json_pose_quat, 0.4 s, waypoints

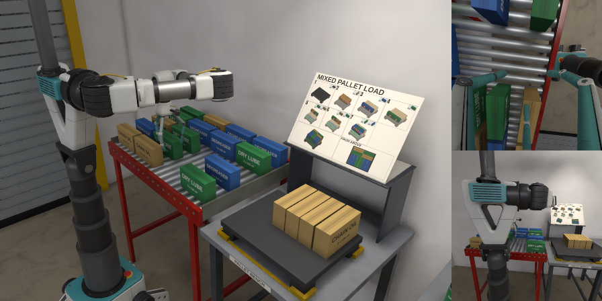R 405 -42 960, 1 0 -100, -86 51 -1, 102, tips 0 -57 199, 49 28 199, -50 28 199. Base. Camera -515 -1198 1674, 67 59 -46, 66 -75 0
{"arm": {"position": [0.405, -0.042, 0.960], "rotation": [0.004, -0.494, 0.870, -0.005], "gripper": 0.102, "thumb": [0.000, -0.057, 0.199], "index": [0.049, 0.028, 0.199], "middle": [-0.050, 0.028, 0.199]}, "base": [0.000, 0.000, 0.000]}

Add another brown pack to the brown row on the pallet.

{"arm": {"position": [0.389, 0.119, 0.957], "rotation": [0.007, -0.648, 0.761, -0.006], "thumb": [0.000, -0.058, 0.199], "index": [0.050, 0.029, 0.199], "middle": [-0.050, 0.029, 0.199]}}
